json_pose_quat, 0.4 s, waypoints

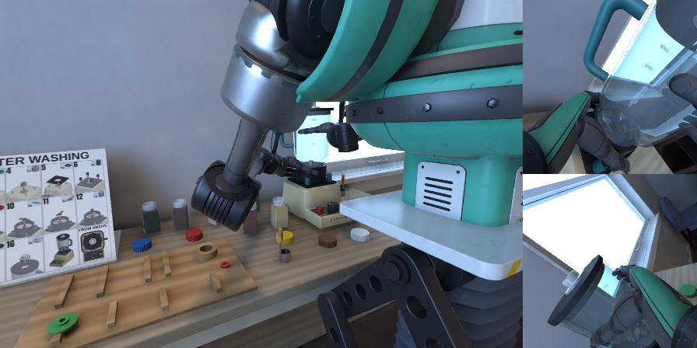R 504 -115 278, 97 24 -6, 24 -97 0, 96, tips 14 -19 120, 21 114 120, 3 114 122, -14 112 120, -29 102 103. L 523 -106 143, -22 -90 -37, -97 23 2, 96, tips 15 17 121, 21 -110 122, 4 -111 123, -13 -111 119, -28 -108 99. Base. Camera -214 372 343, 90 -36 -24, -38 -92 -3
{"right": {"position": [0.504, -0.115, 0.278], "rotation": [0.084, -0.723, -0.088, -0.680], "gripper": 0.096, "thumb": [0.014, -0.019, 0.120], "index": [0.021, 0.114, 0.120], "middle": [0.003, 0.114, 0.122], "ring": [-0.014, 0.112, 0.120], "little": [-0.029, 0.102, 0.103]}, "left": {"position": [0.523, -0.106, 0.143], "rotation": [0.447, 0.517, -0.646, 0.341], "gripper": 0.096, "thumb": [0.015, 0.017, 0.121], "index": [0.021, -0.110, 0.122], "middle": [0.004, -0.111, 0.123], "ring": [-0.013, -0.111, 0.119], "little": [-0.028, -0.108, 0.099]}, "base": [0.000, 0.000, 0.000]}

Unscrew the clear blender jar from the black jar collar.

{"right": {"position": [0.503, -0.115, 0.280], "rotation": [0.087, -0.723, -0.085, -0.680], "thumb": [0.018, 0.018, 0.125], "index": [0.021, 0.092, 0.126], "middle": [0.004, 0.101, 0.124], "ring": [-0.013, 0.103, 0.122], "little": [-0.029, 0.097, 0.106]}, "left": {"rotation": [0.446, 0.517, -0.646, 0.341], "gripper": 0.085, "thumb": [0.015, -0.010, 0.126], "index": [0.021, -0.096, 0.126], "middle": [0.004, -0.101, 0.125], "ring": [-0.013, -0.102, 0.122], "little": [-0.028, -0.106, 0.100]}}
